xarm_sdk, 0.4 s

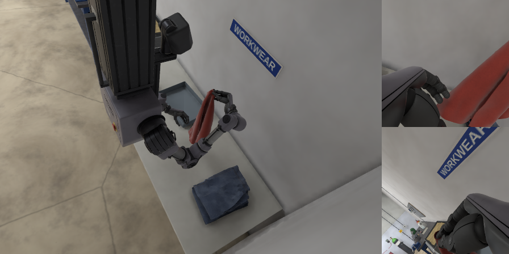R 473 -16 1485, -45 89 -9, 89 45 0, 0, tips 13 43 124, 21 50 126, 5 51 127, -11 47 122, -28 49 110. L 417 125 1042, -2 -95 -30, -100 3 -1, 52, tips 15 -14 124, 24 -80 125, 5 -80 125, -14 -81 122, -35 -81 110. Base. Camera -208 -658 2415, 39 43 -81, 86 -48 16
right.set_servo_cartesian([473.5, -16.4, 1484.6, -178.6, -84.8, 115.6])
right.set_gripper_position(0)
right.move_thumb(13.2, 42.7, 124.4)
right.move_index(20.7, 50.2, 125.6)
right.move_middle(5.0, 50.7, 126.7)
right.move_ring(-10.8, 47.3, 121.9)
right.move_little(-28.4, 48.7, 109.7)
left.set_servo_cartesian([416.8, 124.5, 1042.2, -178.7, -72.8, -92.8])
left.set_gripper_position(458)
left.move_thumb(15.1, -13.6, 124.2)
left.move_index(23.5, -80.2, 125.2)
left.move_middle(5.0, -80.5, 125.2)
left.move_ring(-13.8, -80.9, 121.7)
left.move_little(-35.2, -81.3, 109.7)
base.move(0.0, 0.0, 0.0)

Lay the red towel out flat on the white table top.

right.set_servo_cartesian([473.6, -18.0, 1484.9, -178.4, -84.7, 110.3])
right.move_thumb(20.4, 79.6, 103.6)
right.move_index(18.7, 28.2, 114.6)
right.move_middle(5.0, 37.7, 119.0)
right.move_ring(-11.3, 47.8, 121.8)
right.move_little(-28.7, 48.8, 109.7)
left.set_servo_cartesian([406.5, 120.5, 1049.7, -179.7, -74.8, -90.8])
left.set_gripper_position(462)
left.move_thumb(14.9, -13.9, 124.2)
left.move_index(23.6, -80.6, 125.2)
left.move_middle(5.0, -80.6, 125.2)
left.move_ring(-14.0, -80.7, 121.7)
left.move_little(-35.6, -81.2, 109.7)
base.move(0.0, -0.1, 0.0)
